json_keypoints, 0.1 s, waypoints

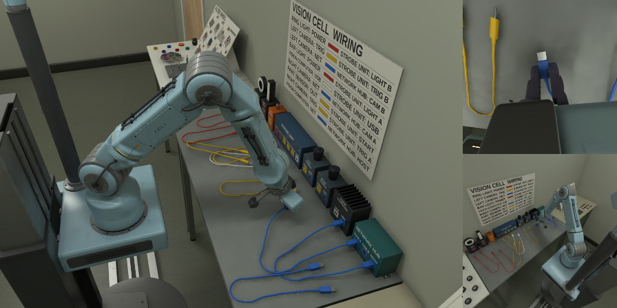R 556 -100 42, 36 11 -93, 27 -96 0, 14. Base. Camera 164 -847 863, 22 76 -61, 96 -29 -1
{"arm": {"points": [513.0, -112.4, 153.4, 551.2, -83.6, 42.1, 560.4, -115.8, 42.0]}, "base": [0.0, 0.0, 0.000]}

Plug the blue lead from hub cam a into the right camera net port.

{"arm": {"points": [554.0, -102.9, 154.3, 597.1, -87.0, 43.0, 599.8, -106.8, 43.0]}, "base": [0.0, -0.6, 0.000]}
